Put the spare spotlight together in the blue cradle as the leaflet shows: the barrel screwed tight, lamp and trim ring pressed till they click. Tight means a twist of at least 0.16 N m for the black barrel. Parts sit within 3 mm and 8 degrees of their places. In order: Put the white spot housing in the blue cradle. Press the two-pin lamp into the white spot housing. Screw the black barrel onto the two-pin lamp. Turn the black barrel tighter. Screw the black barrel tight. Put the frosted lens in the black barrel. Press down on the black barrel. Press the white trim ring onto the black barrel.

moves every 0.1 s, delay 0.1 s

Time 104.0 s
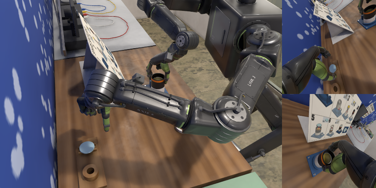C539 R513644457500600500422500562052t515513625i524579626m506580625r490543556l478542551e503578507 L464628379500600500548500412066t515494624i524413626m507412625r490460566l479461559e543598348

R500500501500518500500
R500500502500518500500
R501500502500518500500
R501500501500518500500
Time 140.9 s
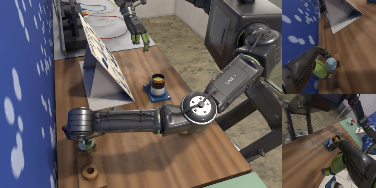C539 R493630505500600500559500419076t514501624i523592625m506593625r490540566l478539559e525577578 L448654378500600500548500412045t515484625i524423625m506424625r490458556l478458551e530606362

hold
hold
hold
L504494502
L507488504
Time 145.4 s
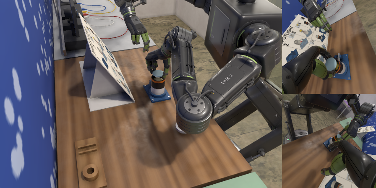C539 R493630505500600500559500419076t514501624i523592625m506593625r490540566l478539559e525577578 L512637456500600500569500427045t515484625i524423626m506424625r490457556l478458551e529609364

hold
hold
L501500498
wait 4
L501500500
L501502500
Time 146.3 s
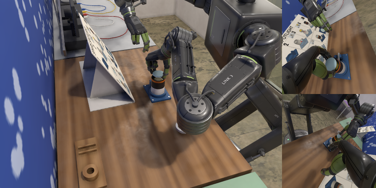C539 R493630505500600500559500419076t514501624i523592625m506593625r490540566l478539559e525577578 L512637456500600500569500427045t515484625i524423626m506424625r490457556l478458551e530609364

L501503500
L501502499
L501501499
L502501500
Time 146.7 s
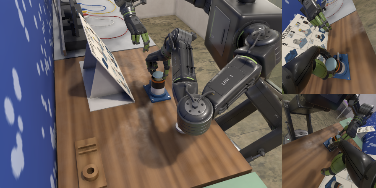C539 R493630505500600500559500419076t514501624i523592625m506593625r490540566l478539559e525577578 L512638456500600500569500427045t515484625i524423626m506424625r490457556l478458551e530610364

L501501500
L501501500
L501501499
hold
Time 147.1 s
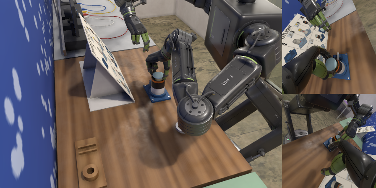C539 R493630505500600500559500419076t514501624i523592625m506593625r490540566l478539559e525577578 L512639456500600500569500427045t516484625i524423626m506424625r490457556l478458551e530611364

hold
L501501499
L500501498
hold
hold
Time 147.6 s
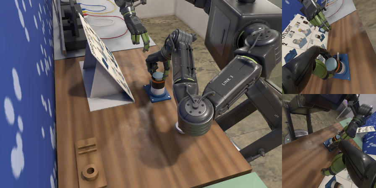C539 R493630505500600500559500419076t514501624i523592625m506593625r490540566l478539559e525577578 L512639456500600500569500427045t516484625i524423626m507424625r490457556l478458551e531611364

hold
L501500499
hold
hold
hold
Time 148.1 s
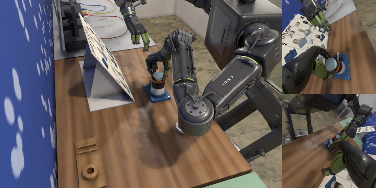C539 R493630505500600500559500419076t514501624i523592625m506593625r490540566l478539559e525577578 L512639456500600500569500427045t516484625i524423626m507424625r490457556l478458551e531611364

hold
Lt500495500i499502500m500502500
Lt500501500i500501500m500501500
Lt500502500i500498500m500498500
Lt500504500i500495500m500495500
Lt500504500i500493500m500493500r500501502l500501501
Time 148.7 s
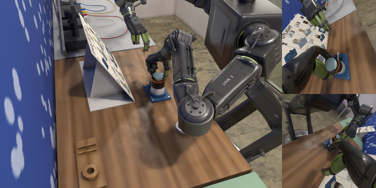C539 R493630505500600500559500419076t514501624i523592625m506593625r490540566l478539559e525577578 L512639456500600500569500427051t515487625i524420626m507423625r490457556l478458551e531611364

Li500496500m500493501r500502504l501503503
Lt500501500m500493501r500501503l500501504
Lm500499500r500501506l500501503
L501498500r500501505l500499504
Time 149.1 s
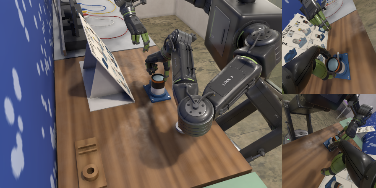C539 R493630505500600500559500419076t514501624i523592625m506593625r490540566l478539559e525577578 L512639456500600500569500427058t515489625i524417626m507416626r490459560l478460554e531611364

Ll501501505
Lr500500502
Lm500501500r500500502
hold
L501495499500501500500t500504500i500496500m500497500
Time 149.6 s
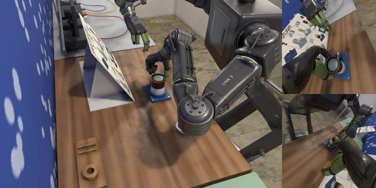C539 R493630505500600500559500419076t514501624i523592625m506593625r490540566l478539559e525577578 L512639456500600500569500427057t515489625i524417626m507417625r490460565l479461559e531610364

L501488498500502500500m500496500
L503486494500504500500t500507500i500493500m500493500
L506490487500508500500
L509496479500512500500t500506500i500495500m500494500
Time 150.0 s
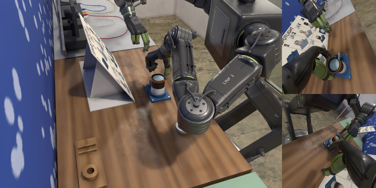C539 R493630505500600499559499419076t514501624i523592625m506593625r490540566l478539559e525577578 L513634453500600500563500423069t515495625i524411626m507411625r490460566l479461559e532607361

L512500472500514500500
L515502468500516500500i500497499m500497500
L515502466500516500500
L514503467500515500500t500501500
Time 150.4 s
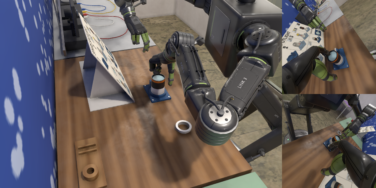C539 R493630505500600500559500419076t514501624i523592625m506593625r490540566l478539559e525577578 L519635440500600500544500410077t515499625i524407625m507407625r490460566l479461559e547604347

L515504469500514500500
L514505470500514499500
L513507469500513499500
L512510469500513500500
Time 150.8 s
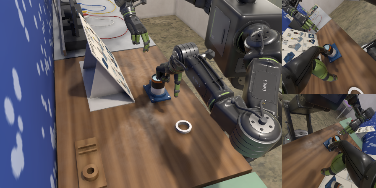C539 R493630505500600500559500419076t514501624i523592625m506593625r490540566l478539559e525577578 L524637428500600500527500404078t515500625i524407625m507407625r490460566l479461559e565600338

L511512469500513500500
L511514471500512500500
L511515474500511500500
L512516477499510500500
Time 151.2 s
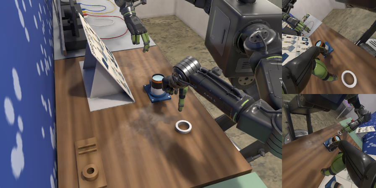C539 R493630505500600500559500419076t514501624i523592625m506593625r490540566l478539559e525577578 L529644414500600501507501400078t515500625i524407625m507407625r490460566l479461559e578595334

L511518480499509500500
L509519483500507500500
L507519487500505500500
L506517491499504500500
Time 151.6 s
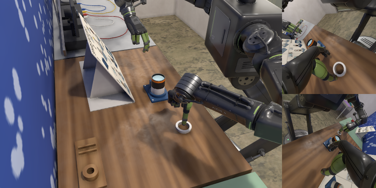C539 R493630505500600500559500419076t514501624i523592625m506593625r490540566l478539559e525577578 L533652406500600500497500400078t515500625i524407625m507407625r490460566l479461559e584593333

L504513494499503500500
L502508497
L501503499
hold
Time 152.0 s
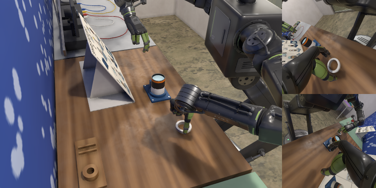C539 R493630505500600500559500419076t514501624i523592625m506593625r490540566l478539559e525577578 L534657404500600500494500400078t515500625i524407625m507407625r490460566l479461559e585593333

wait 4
L501498502
hold
hold
hold
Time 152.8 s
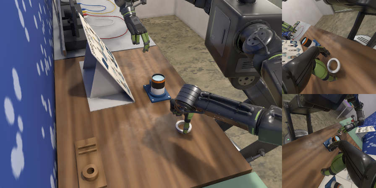C539 R493630505500600500559500419076t514501624i523592625m506593625r490540566l478539559e525577578 L534656404500600499494499400078t515500625i524407625m507407625r490460566l479461559e584593333

L501501500
L501502500t500501500i500501501
L501504500t500497500i499504501m500503500
L501505500t500498499i500502500m500502500
L501506500t500496500i500503500m500502500
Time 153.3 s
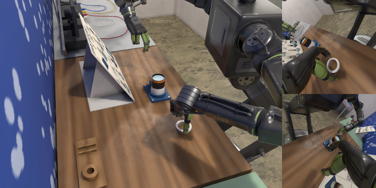C539 R493630505500600500559500419076t514501624i523592625m506593625r490540566l478539559e525577578 L534658404500600500494500400075t515499625i524409626m507408625r490460566l479461559e584594333

L501506501t500499500i500500499
L501505501
L501504500i500499500
L501503500
